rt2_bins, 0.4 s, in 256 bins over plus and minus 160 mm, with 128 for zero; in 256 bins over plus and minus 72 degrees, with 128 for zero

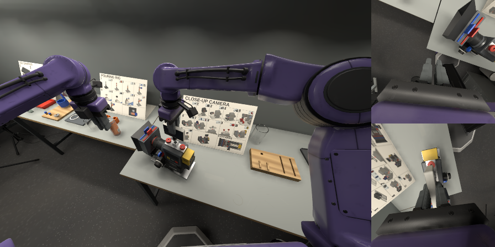R 470 30 1166, -1 0 -100, -86 51 0, 17. L 479 300 1185, 0 0 -100, -18 -98 0, 12. Base. Camera 131 -3 1537, 70 -3 -71, -4 -100 0

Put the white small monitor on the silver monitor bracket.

0 128 127 124 128 128 128 255 128 128 128 128 128 128 221 128 128 128
